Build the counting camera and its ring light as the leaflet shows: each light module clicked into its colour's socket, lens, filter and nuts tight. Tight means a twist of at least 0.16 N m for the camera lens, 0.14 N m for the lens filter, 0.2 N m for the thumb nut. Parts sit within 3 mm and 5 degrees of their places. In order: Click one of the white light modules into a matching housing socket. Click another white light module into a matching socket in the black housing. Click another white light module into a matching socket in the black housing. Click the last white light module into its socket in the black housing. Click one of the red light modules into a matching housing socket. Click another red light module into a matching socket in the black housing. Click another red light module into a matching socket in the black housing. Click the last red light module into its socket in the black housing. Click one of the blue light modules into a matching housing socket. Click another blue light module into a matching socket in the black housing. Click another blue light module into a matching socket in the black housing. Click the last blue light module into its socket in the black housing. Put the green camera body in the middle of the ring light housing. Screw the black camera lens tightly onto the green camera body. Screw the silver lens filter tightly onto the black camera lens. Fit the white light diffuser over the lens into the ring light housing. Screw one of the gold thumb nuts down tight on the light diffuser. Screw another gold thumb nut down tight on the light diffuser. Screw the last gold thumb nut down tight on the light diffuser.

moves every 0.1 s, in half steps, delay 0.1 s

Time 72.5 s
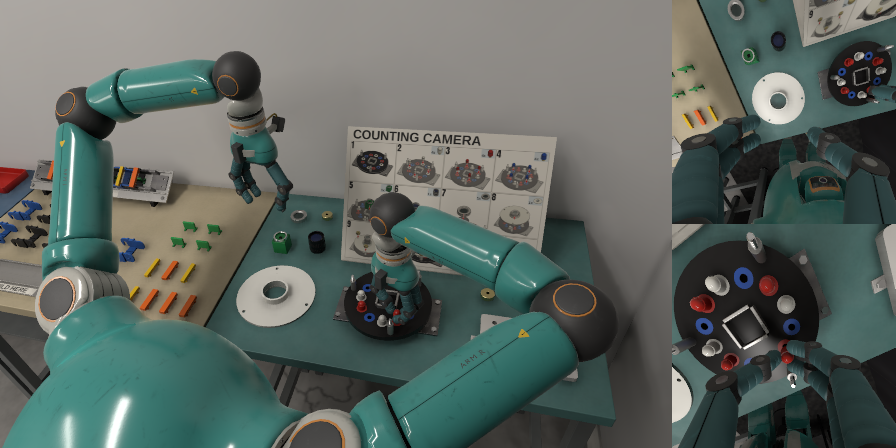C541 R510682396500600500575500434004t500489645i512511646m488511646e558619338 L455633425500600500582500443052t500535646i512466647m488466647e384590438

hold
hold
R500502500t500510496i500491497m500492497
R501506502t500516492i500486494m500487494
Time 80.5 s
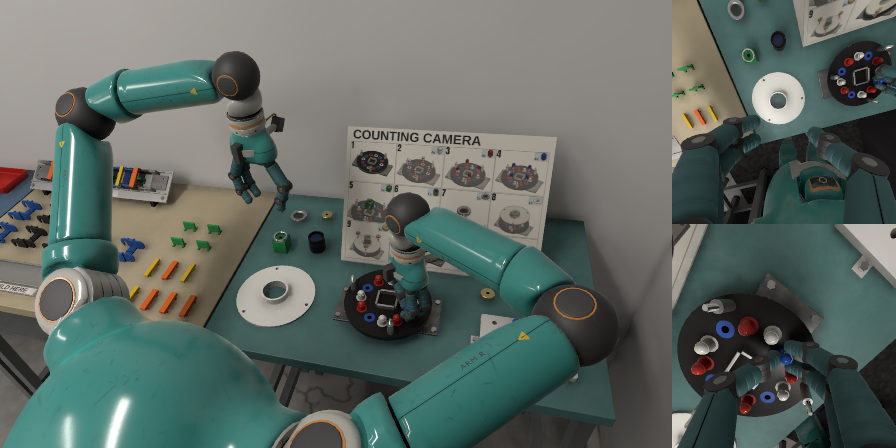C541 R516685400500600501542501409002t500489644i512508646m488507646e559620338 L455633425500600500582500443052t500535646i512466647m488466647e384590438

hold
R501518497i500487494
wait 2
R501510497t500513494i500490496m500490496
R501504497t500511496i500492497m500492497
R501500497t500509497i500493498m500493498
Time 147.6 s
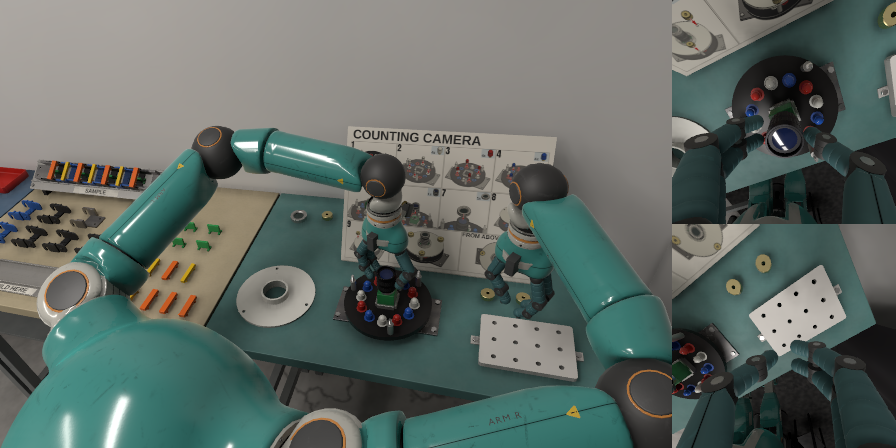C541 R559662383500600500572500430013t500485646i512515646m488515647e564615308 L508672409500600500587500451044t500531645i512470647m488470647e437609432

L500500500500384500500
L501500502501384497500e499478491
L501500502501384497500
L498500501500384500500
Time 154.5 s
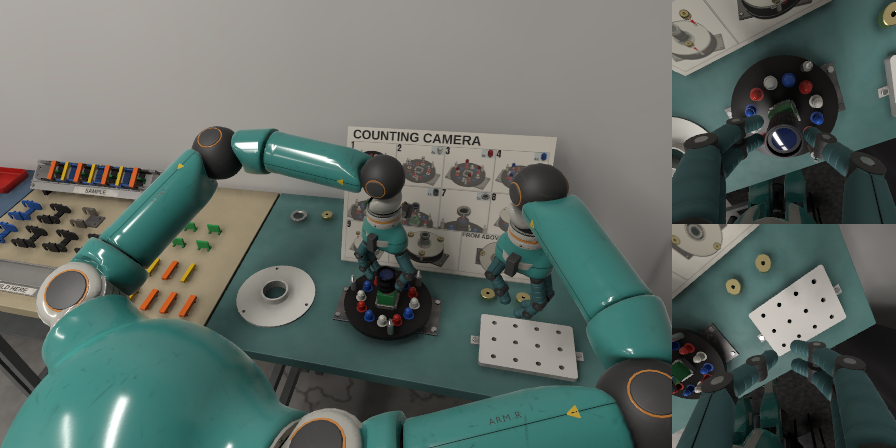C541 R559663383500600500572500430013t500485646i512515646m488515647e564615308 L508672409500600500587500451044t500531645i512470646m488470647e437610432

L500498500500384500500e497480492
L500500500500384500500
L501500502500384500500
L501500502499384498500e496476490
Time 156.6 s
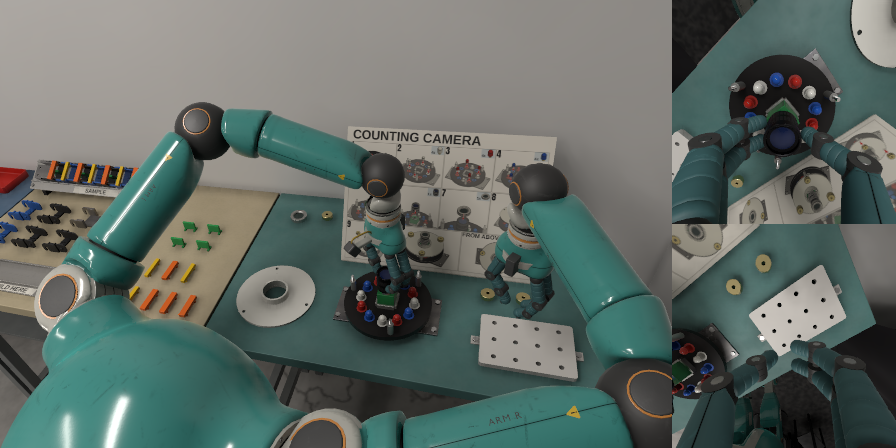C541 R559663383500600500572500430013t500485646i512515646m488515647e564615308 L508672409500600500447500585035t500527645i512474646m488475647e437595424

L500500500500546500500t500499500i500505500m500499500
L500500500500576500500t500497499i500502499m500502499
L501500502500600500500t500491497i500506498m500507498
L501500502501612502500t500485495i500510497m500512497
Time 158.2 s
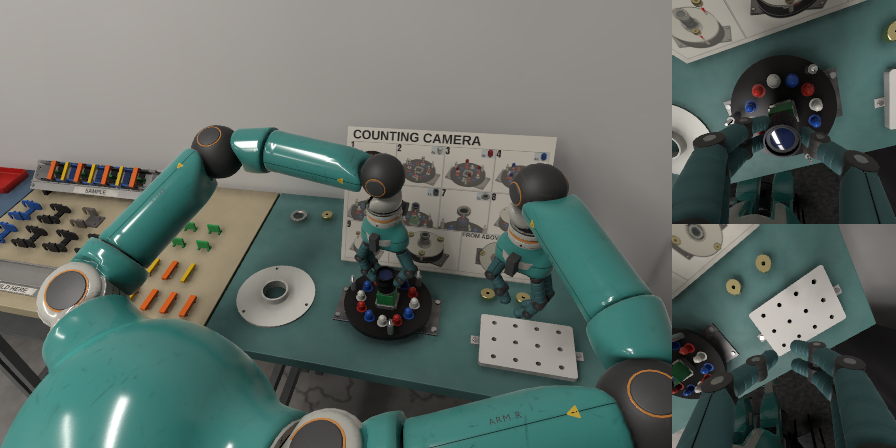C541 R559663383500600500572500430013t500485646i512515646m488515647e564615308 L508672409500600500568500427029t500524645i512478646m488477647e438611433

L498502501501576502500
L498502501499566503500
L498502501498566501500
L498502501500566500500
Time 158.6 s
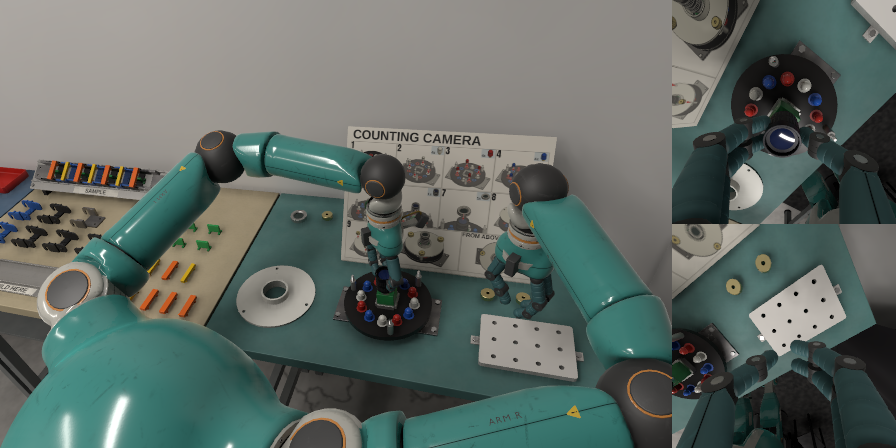C541 R559663383500600500572500430013t500485646i512515646m488515647e564615308 L508672408500600500518500402029t500524645i512478646m488477647e438614434

L498502501500564500500e498500501
L498502501501564502500
L498502501501566502500
L498502501500566500500
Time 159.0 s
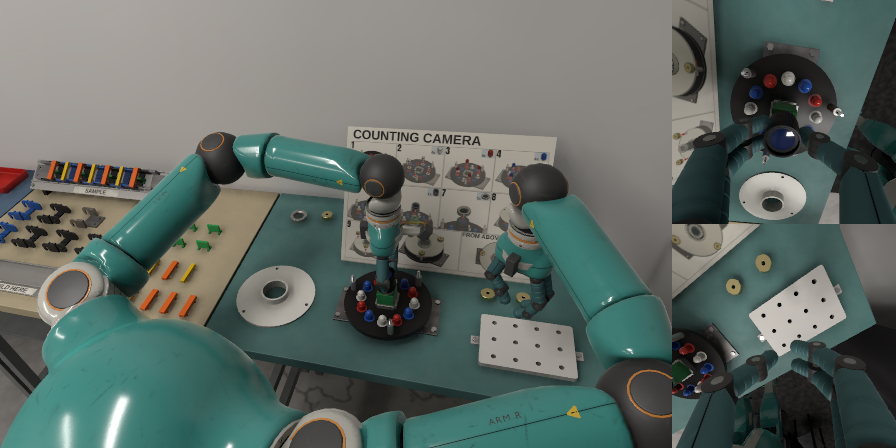C541 R559663383500600500572500430013t500485646i512515646m488515647e564615308 L508672408500600500470500405029t500524645i512478646m488477647e438615434

L498502501500564500500
L498502501500564500500
L499502503500564500500
L501502502500550500500
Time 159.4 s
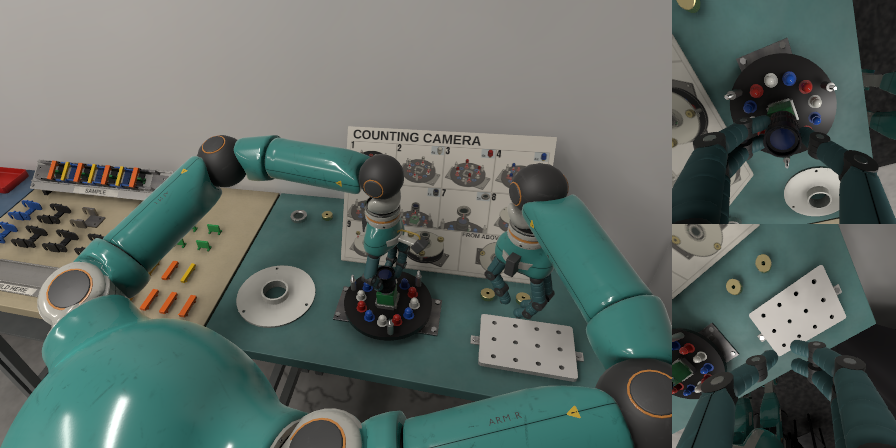C541 R559663383500600500572500430013t500485646i512515646m488515647e564615308 L507672409500600500429500429029t500523645i512477646m488477646e438617435

L500500500500532500500i500513496
L500500500500498500500
hold
hold
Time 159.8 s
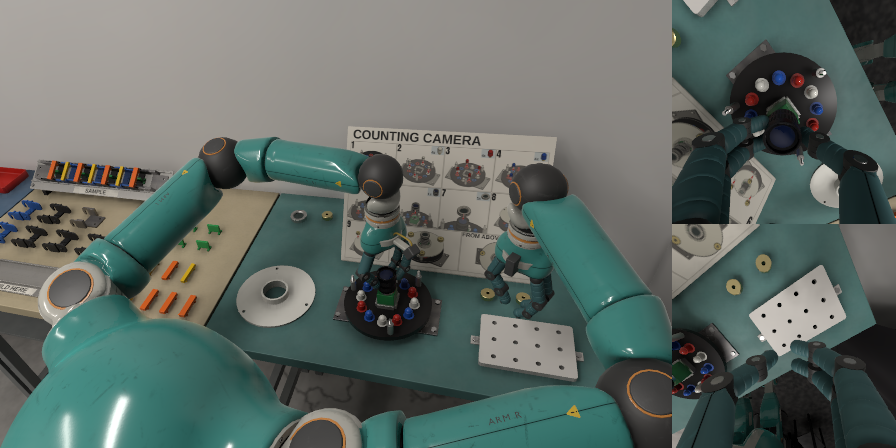C541 R559663383500600500572500430013t500485646i512515646m488515647e564615308 L507672409500600500421500439029t500523645i512476647m488478646e438617435

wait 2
Lt500486495i500513496m500510497
Lt500494498i500506499m500505499
Lt500501500i500499500m500499500
L498498501t500502500i500498500m500498500
L493488507t500503500i500497500m500497500
L485478517500494500500t500503500i500497500m500496500
L466484540500472500500t500509500i500491500m500491500
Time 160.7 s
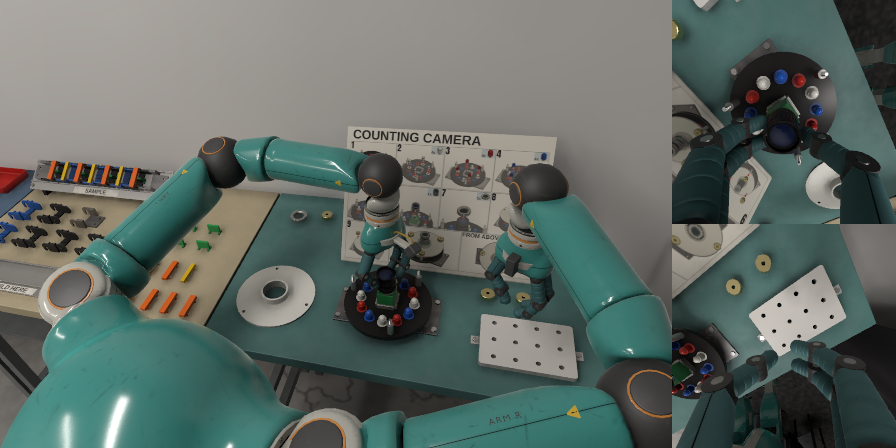C541 R559663383500600500572500430013t500485646i512515646m488515647e564615308 L506670410500600500421501438035t500527645i512473647m488475646e436616436

L447496562500446500500t500514500i500484499m500486500
L436502575500426500500i500488499
L434502576500414500500i500494500
L434502576498410501500e420490531
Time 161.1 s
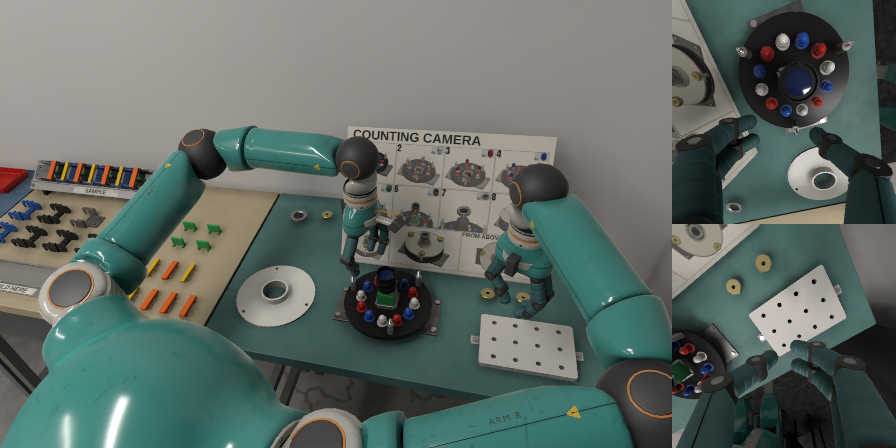C541 R559663383500600500572500430013t500485646i512515646m488515647e564615308 L495669423501600501454501411061t500540645i512460646m488462646e421615444

L437502580498408501500
L439502583500408500500i500501500m500499500
L440504585500408500500
L445502586500410500500
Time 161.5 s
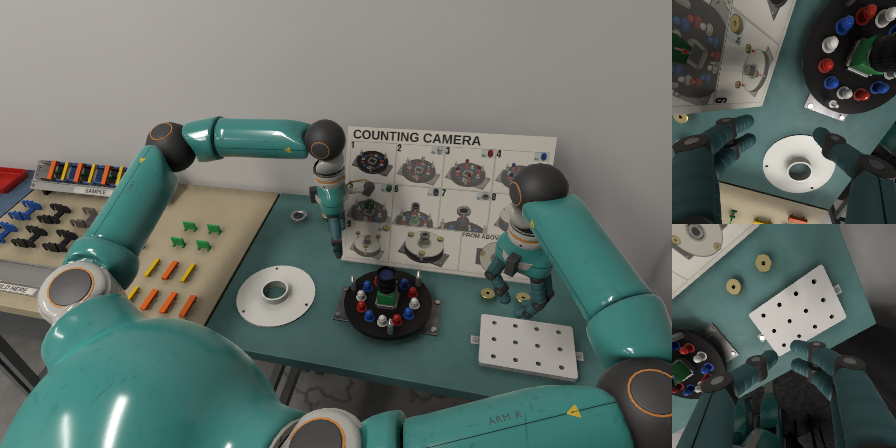C541 R559663383500600500572500430013t500485646i512515646m488515647e564615308 L481670440500600500521500402064t500541645i512459647m488461646e405614448

L448502587500410500500
L452500589500410500500
L454500592500408500500e463494502
L458502592500410500500
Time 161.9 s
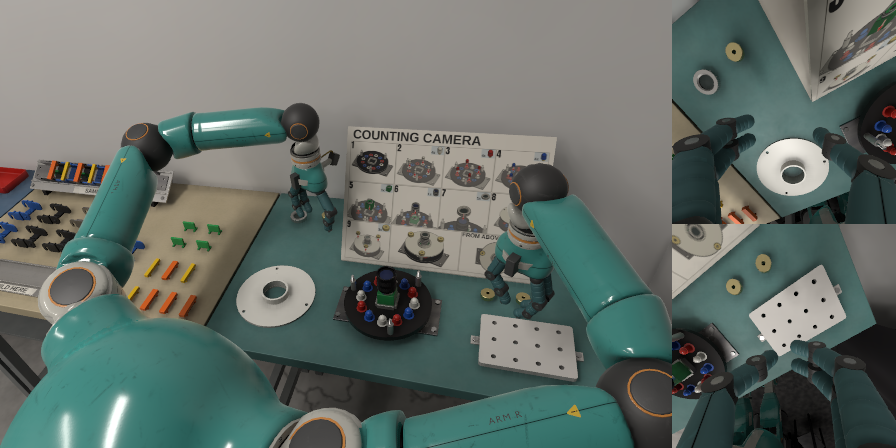C541 R559663383500600500572500430013t500485646i512515646m488515647e564615308 L470670459500600500577499437064t500541645i512460647m488461646e395614450

L461504593500410500500
L463518592500410500500
L466536585500412500500
L475558565501420502500
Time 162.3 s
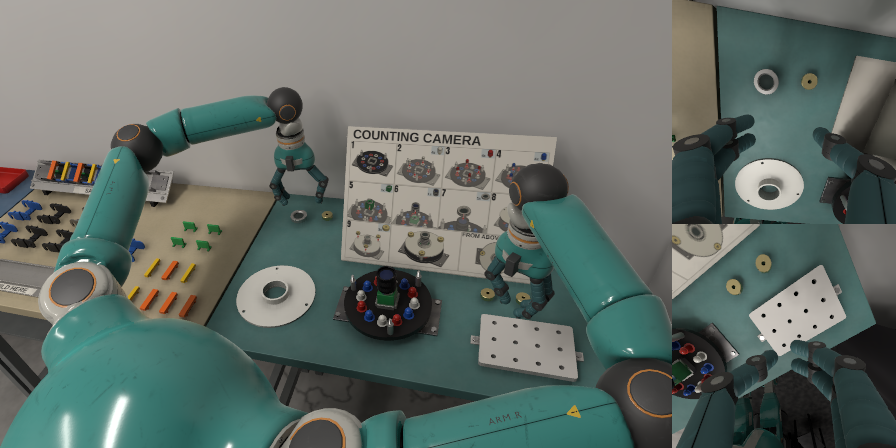C541 R559663383500600500572500430013t500485646i512515646m488515647e564615308 L461673479501600499600499499064t500541645i512460647m488460646e393617450

L483572544501434502500
L490566522502462499500
L496548509502486499500
L501524502
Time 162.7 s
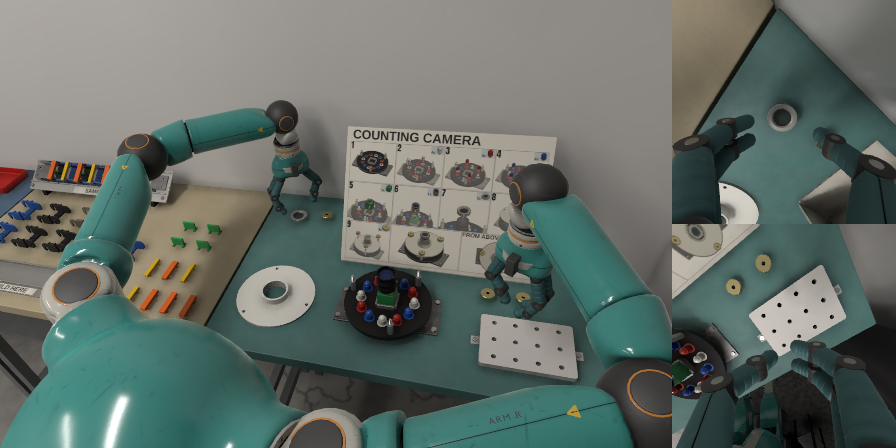C541 R559663383500600500572500430013t500485646i512515646m488515647e564615308 L458686487500600500593500538064t500541645i512460647m488460646e393622452

L502508499
hold
hold
L497510499t500496500i500504500m500504500
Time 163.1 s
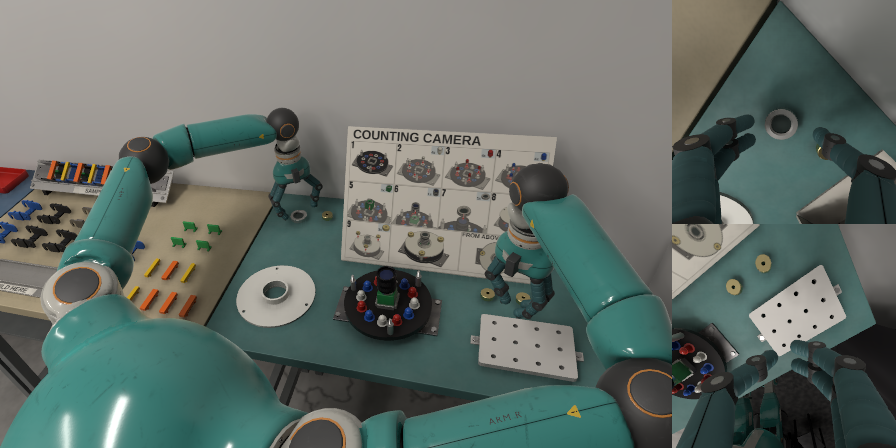C541 R559663383500600500572500430013t500485646i512515646m488515647e564615308 L458688487500600500592500538064t500541645i512460647m488460646e393623452

L497520499t500495500i500505500m500505500e498502501
L498524501t500495500i500505500m500505500e500504500
L500518500t500495500i500505500m500505500e500502500
L500512500t500495500i500505500m500505500e500502500
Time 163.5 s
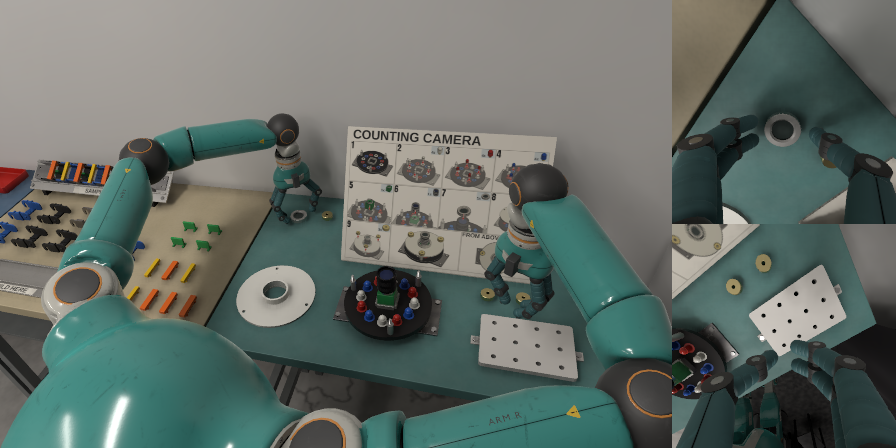C541 R559662383500600500572500430013t500485646i512515646m488515647e564615308 L458692487500600500592500538053t500535645i512465647m488466646e393624452

L500508500t500495500i500505500m500505500
Lt500496500i500505500m500505500
L500502500t500496500i500505500m500505500
Lt500496500i500505500m500505500
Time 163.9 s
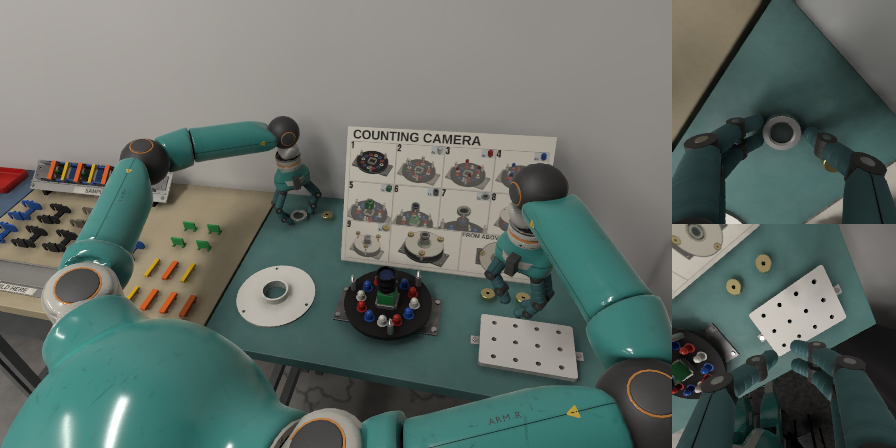C541 R559663383500600500572500430013t500485646i512515646m488515647e564615308 L458694487500600500593500538042t500530645i512471647m488472647e393624452

Lt500496500i500505500m500505500
Lt500496500i500505500m500505500
Lt500501500i500505500m500501500
Lt500497499i500502499m500502499
Lt500491498i500505498m500506498
Lt500485496i500509497m500510497
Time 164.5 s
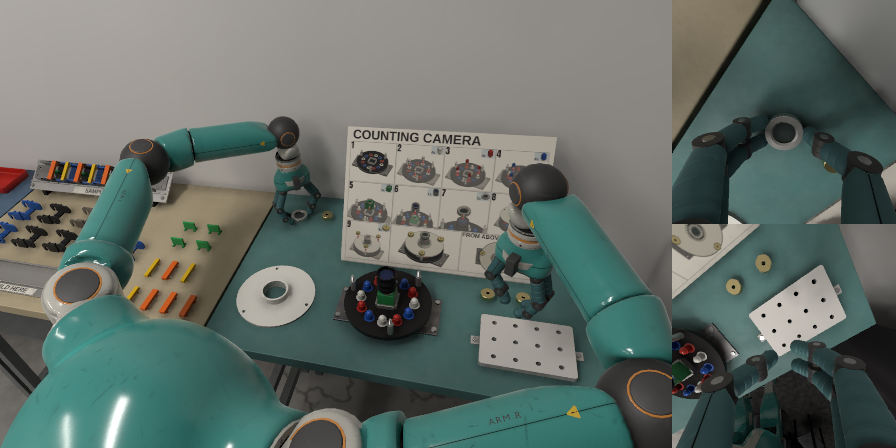C541 R559663383500600500572500430013t500485646i512515646m488515647e564615308 L458694487500600500593500538035t500527645i512475647m488475646e393624452

Li500510497
L500498500t500486495i500511497m500511497
L500494500t500486496
L501478497500498500500
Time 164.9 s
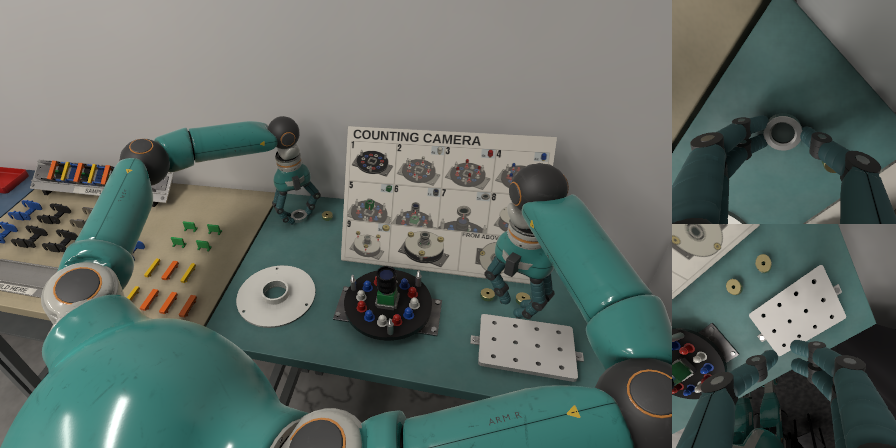C541 R559663383500600500572500430013t500485646i512515646m488515647e564615308 L458693487500600500593500538033t500526645i512476646m488476646e393624452

L502460492500494500500
L511436472500474500500
L522422449500450500500
L536432418500432500500
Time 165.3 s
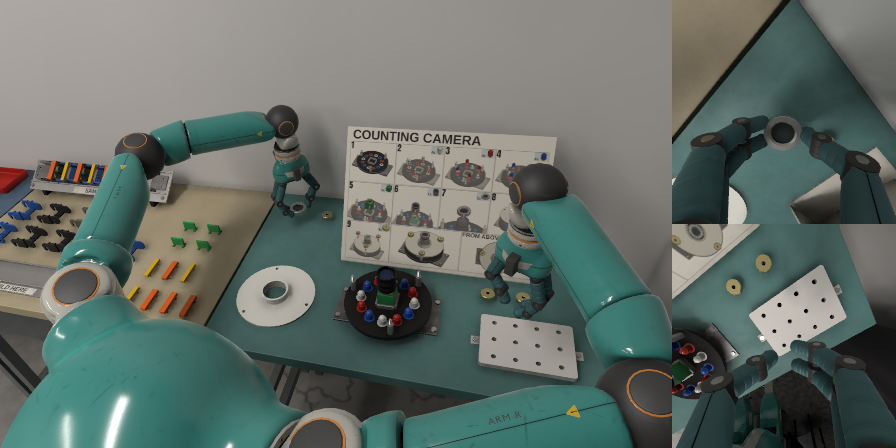C541 R559663383500600500572500430013t500485646i512515646m488515647e564615308 L460681481501600500583499555033t500526645i512476646m488476646e392618451

L545454394498424501500
L551468386498420501500
L553472385500418500500e536464487
L558474386500418500500e548460482
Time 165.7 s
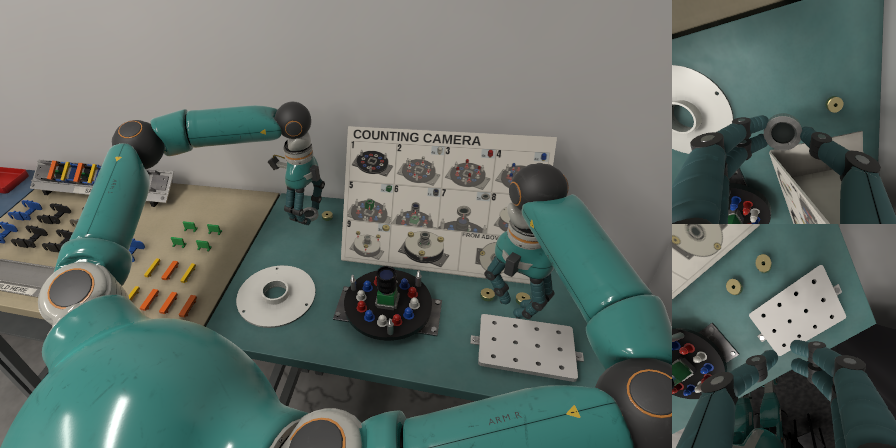C541 R559663383500600500572500430013t500485646i512515646m488515647e564615308 L471673458500600501540499592033t500526645i512476646m488476646e397610448

L562474388498418501500
L569472391497420499500
L574474395499420498500
L579474399499418498500
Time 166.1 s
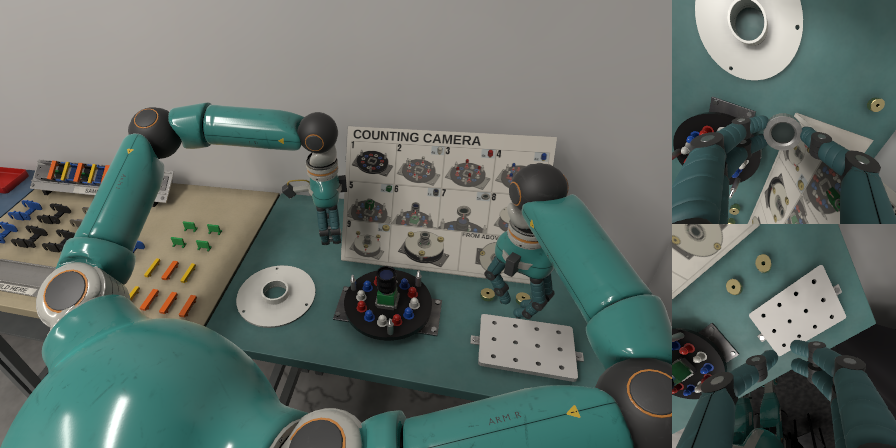C541 R559663383500600500572500430013t500485646i512515646m488515647e564615308 L485667435500600500482500598033t500526645i512476646m488476646e412603443

L581474403499418498500
L578476406499424498500
L572478415500436500500
L557486436500460500500
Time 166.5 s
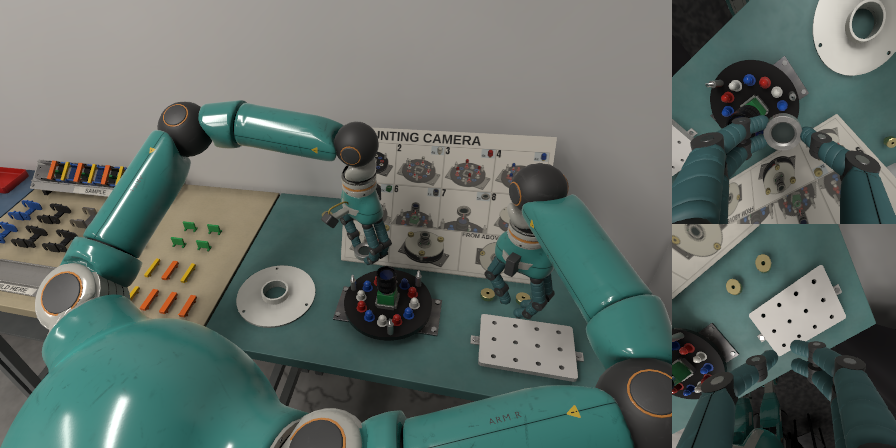C541 R559663383500600500572500430013t500485646i512515646m488515647e564615308 L502662415500600501433499574033t500526645i512476646m488476646e430598432

L537494458499482498500
L518498479
hold
L500500500
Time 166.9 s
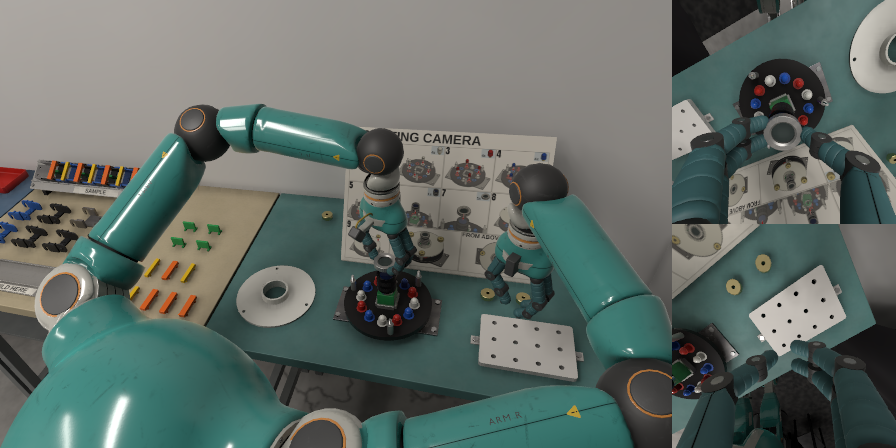C541 R559663383500600500572500430013t500485646i512515646m488515647e564615308 L507661409500600500427500569033t500526645i512476646m488476646e435597427

hold
L500502500
L503508501
L503516501
L503518501
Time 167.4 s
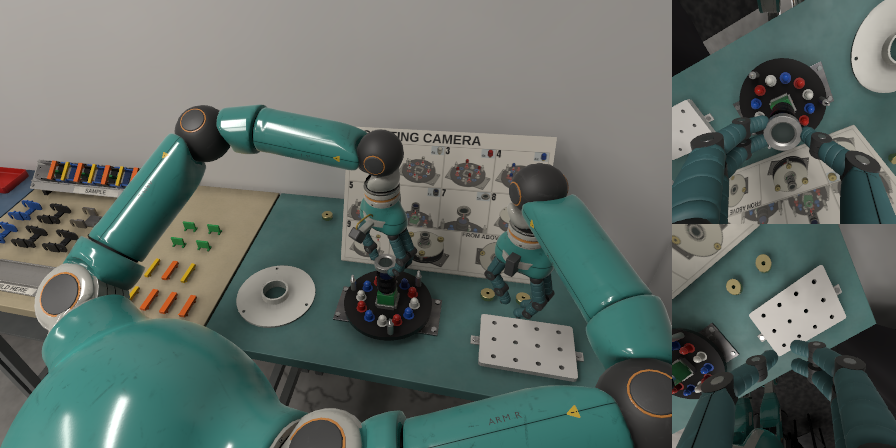C541 R559663383500600500572500430013t500485646i512515646m488515647e564615308 L508662409500600500427500569033t500526645i512476646m488476646e436598428

L502516499e503500498
L500512500
L500510500
L500508500
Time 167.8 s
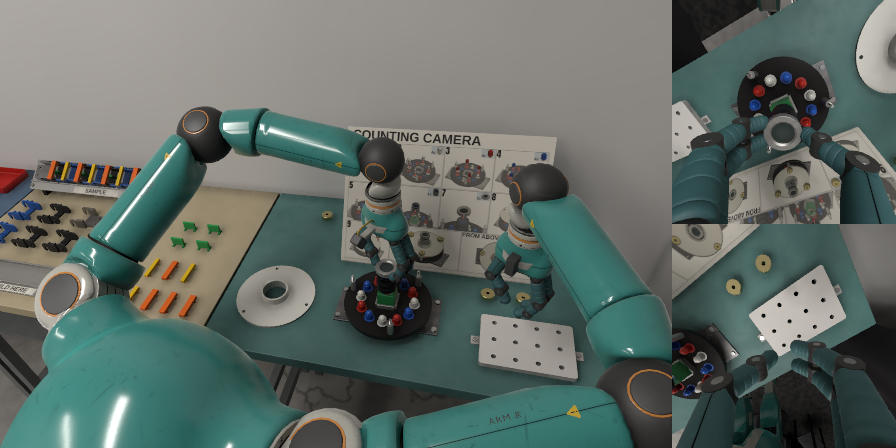C541 R559663383500600500572500430013t500485646i512515646m488515647e564615308 L508665409500600500427500569033t500526645i512476646m488476646e436598428

L500506500500502500500
L500504500500522500500
L500502500500548500500
L500502500500578500500
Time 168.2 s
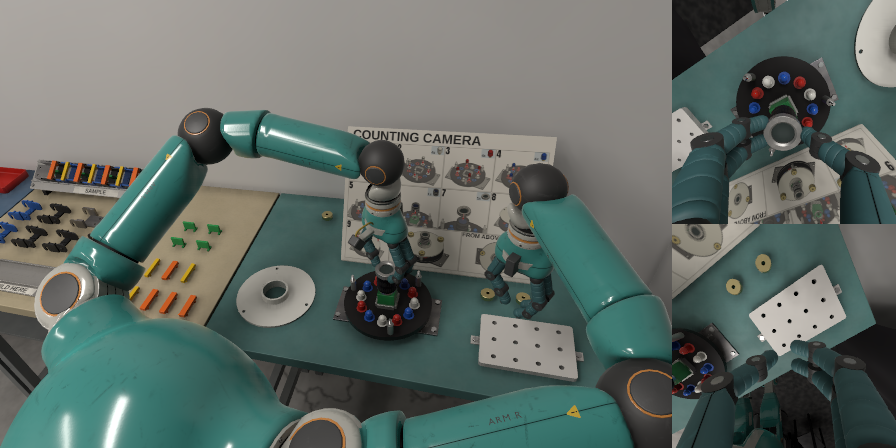C541 R559663383500600500572500430013t500485646i512515646m488515647e564615308 L508666409501600500440500580033t500526645i512476646m488476646e436600428

L500502500501600502500
L500502500501610502500
L500502500500612500500
L500502500500612500500
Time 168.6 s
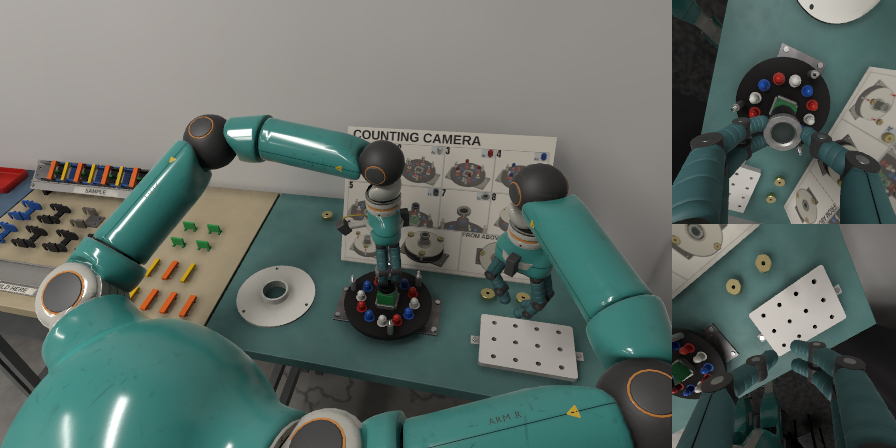C541 R559663383500600500572500430013t500485646i512515646m488515647e564615308 L508666409501600500513500599033t500526645i512476646m488476646e436604431

L500502500501612502500
L500502500501612502500
L500502500501612502500
L500502500500612500500e500512504
